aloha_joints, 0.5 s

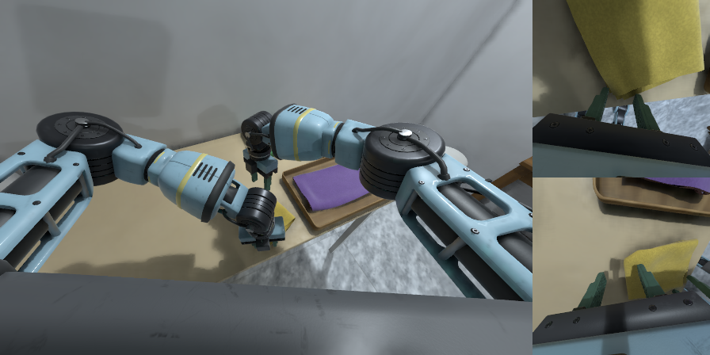R joints 108 -5 -105 53 -79 80 102, 536 42 71, -13 -1 -99, -70 -70 10, 55. L joints 109 15 -115 115 -107 64 -69, 347 16 29, 1 -8 -100, 12 -99 8, 44. Torso joints 437. Base. Head 3 52. Camera 173 4 562, 62 3 -78, 5 -100 0
[1.903, 0.270, -1.999, 2.002, -1.864, 1.126, -1.208, 0.40, 1.881, -0.089, -1.829, 0.923, -1.384, 1.396, 1.779, 0.50, 0.437, 0.000, 0.000, 0.000, 0.051, 0.900]

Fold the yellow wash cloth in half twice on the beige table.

[1.880, 0.267, -2.009, 1.979, -1.885, 1.115, -1.200, 0.40, 1.880, -0.090, -1.829, 0.921, -1.384, 1.396, 1.778, 0.50, 0.437, 0.000, 0.000, 0.000, 0.052, 0.899]
